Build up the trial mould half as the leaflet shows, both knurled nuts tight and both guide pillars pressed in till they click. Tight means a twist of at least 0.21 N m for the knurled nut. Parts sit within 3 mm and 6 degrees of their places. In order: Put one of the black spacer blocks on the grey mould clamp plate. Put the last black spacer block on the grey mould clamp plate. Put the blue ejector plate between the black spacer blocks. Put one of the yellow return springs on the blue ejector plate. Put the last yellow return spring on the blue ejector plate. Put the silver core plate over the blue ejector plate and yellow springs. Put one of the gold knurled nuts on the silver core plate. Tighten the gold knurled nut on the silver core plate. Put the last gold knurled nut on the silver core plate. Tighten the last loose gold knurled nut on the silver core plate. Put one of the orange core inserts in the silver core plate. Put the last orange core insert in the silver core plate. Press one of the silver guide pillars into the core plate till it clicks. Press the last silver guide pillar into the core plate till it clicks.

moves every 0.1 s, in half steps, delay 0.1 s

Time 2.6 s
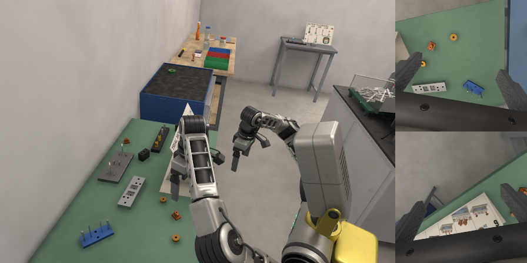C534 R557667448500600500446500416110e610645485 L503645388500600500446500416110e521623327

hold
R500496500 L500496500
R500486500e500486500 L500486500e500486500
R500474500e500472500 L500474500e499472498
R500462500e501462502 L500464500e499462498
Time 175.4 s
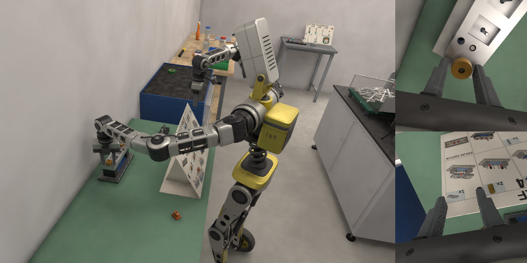C534 R511655547500600500486500401043e562597598 L415706476501600500597499523028e477648439

hold
L498500501500508500500
L498500501500548500500
L500500500501588502500
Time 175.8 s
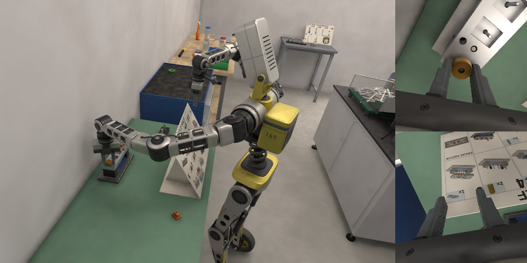C534 R511655547500600500486500401043e562597598 L415706476501600500598499521028e477648439

L500500500501608502500
L500500500500612500500
L501500502500612500500
L501500502500610500500
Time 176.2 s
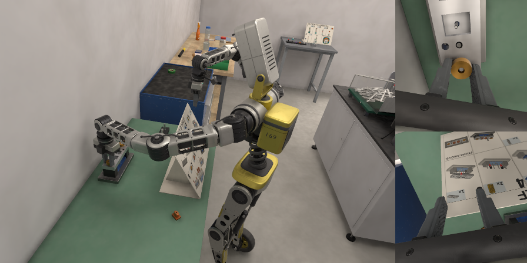C534 R511655547500600500486500401043e562597598 L415706477500600500583500445028e476647439

L501500502500612500500
L502498499500612500500
L502498499500612500500
L502498499500604500500
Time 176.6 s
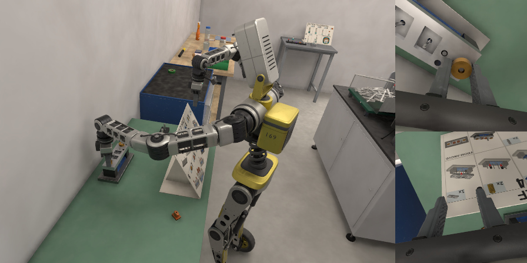C534 R511655547500600500486500401043e562597598 L415706477500600500515500401028e476647439

L502498499500564500500
L503498498500524500500
hold
hold
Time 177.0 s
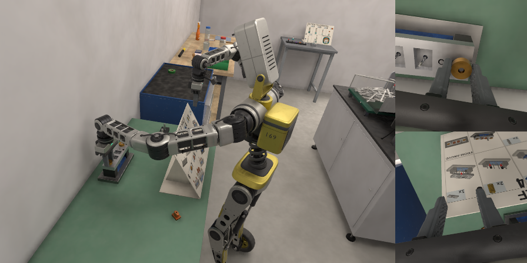C534 R511655547500600500486500401043e562597598 L415706477500600500475500403028e476646439

L503498498500498500515
L502498496500498500510
L499498498500492500500
L498500501500452500500
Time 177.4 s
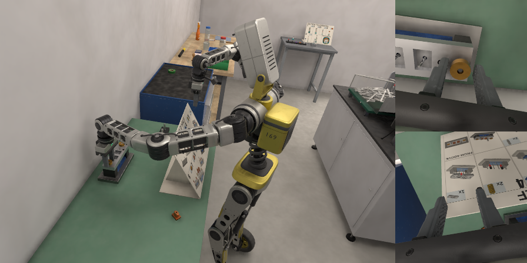C534 R511655547500600500486500401043e562597598 L415705477500600500476500403038e476646439

L501500502500412500500
L502500499500392500500
L499500498500388500500
L499502498500388500500
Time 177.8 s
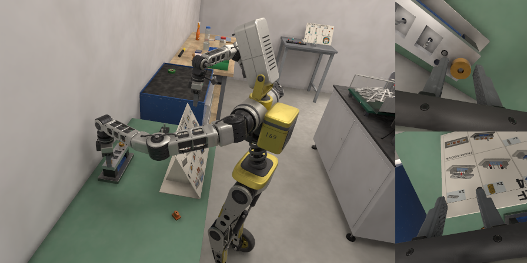C534 R511655547500600500486500401043e562597598 L415705477500600500540500408038e476647439

L500502500500390500500
L500500500500390500500
L500500500500388500500
L500500500500388500500
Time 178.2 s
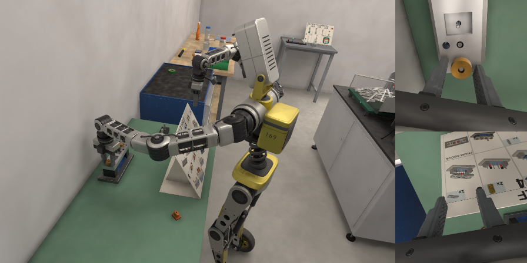C534 R511655547500600500486500401043e562597598 L415705476500600500595500468038e476647439

L500500500500396500462
L500500500501436502500
L498500501501476502500
hold
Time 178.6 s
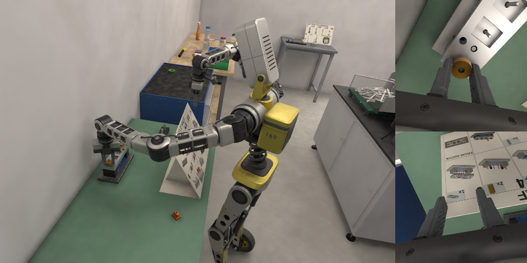C534 R511655547500600500486500401043e562597598 L415705476500600500596500527026e477648439

L498500501500508500500
L498500501500548500500
L498500501500590500500
L498500501500608500500
